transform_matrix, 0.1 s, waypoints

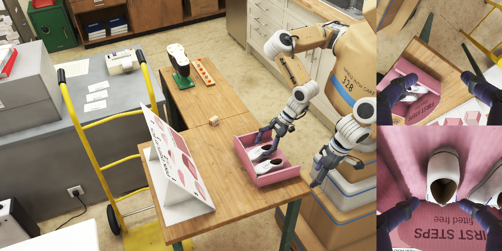R 443 -90 50, 61 -3 -79, 4 100 0, 55, tips 0 -36 146, 0 36 146. L 405 199 176, 18 -18 -97, 73 69 1, 60, tips 0 39 146, 0 -38 147. Base. Camera 930 716 1026, -17 -73 -67, -94 31 -10
right matrix: -0.789 0.044 0.612 0.443 0.035 0.999 -0.027 -0.090 -0.613 0.000 -0.790 0.050; gripper: 0.055; thumb: 0.000 -0.036 0.146; index: 0.000 0.036 0.146
left matrix: -0.662 0.727 0.183 0.405 0.703 0.687 -0.184 0.199 -0.259 0.007 -0.966 0.176; gripper: 0.060; thumb: 0.000 0.039 0.146; index: 0.000 -0.038 0.147
base: 0.000 0.000 0.000

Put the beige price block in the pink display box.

right matrix: -0.839 -0.027 0.544 0.455 -0.033 0.999 0.000 -0.127 -0.543 -0.018 -0.839 0.114; gripper: 0.046; thumb: 0.000 -0.032 0.146; index: 0.000 0.031 0.146
left matrix: -0.662 0.727 0.183 0.405 0.704 0.687 -0.183 0.199 -0.259 0.008 -0.966 0.176
